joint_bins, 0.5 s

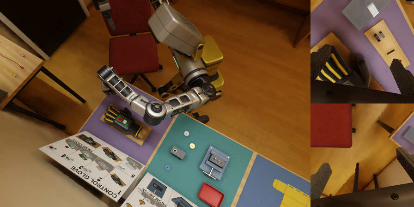R joints -16 143 45 77 -41 112 -153, 372 -281 1130, 0 0 -100, 0 100 0, 110. L joints 113 13 -98 77 -67 93 -38, 469 26 912, 0 1 -100, -98 18 0, 100. Torso joints 230. Base. Camera 336 496 1778, -5 -36 -93, -94 32 -8

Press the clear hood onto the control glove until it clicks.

128 128 128 129 128 128 128 255 112 82 136 108 117 121 48 233 128 128 128 128
